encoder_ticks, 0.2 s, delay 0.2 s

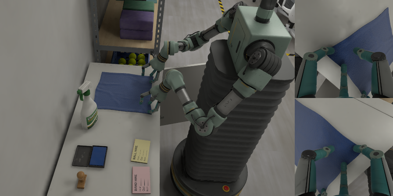R joints 30 27 -45 113 62 -118 -90, 500 -157 890, 42 0 -91, -91 1 -42, 55, tips 0 -36 146, 31 18 147, -31 18 146. L joints 27 17 -47 112 148 120 9, 500 91 892, 51 0 -86, 86 0 51, 56, tips 0 36 147, 31 -18 147, -31 -18 147. Torso joints 482. Camera 522 1120 1929, -1 -72 -69, -100 -4 6
2388,2354,1530,3329,2749,710,1020,55,0,-36,146,31,18,147,-31,18,146,2356,2240,1513,3322,3731,3411,2150,56,0,36,147,31,-18,147,-31,-18,147,482

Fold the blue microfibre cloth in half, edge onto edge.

2382,2355,1525,3314,2725,741,1002,55,0,-36,146,31,18,146,-31,18,146,2343,2235,1521,3309,3735,3384,2155,56,0,36,147,31,-18,147,-31,-18,147,482
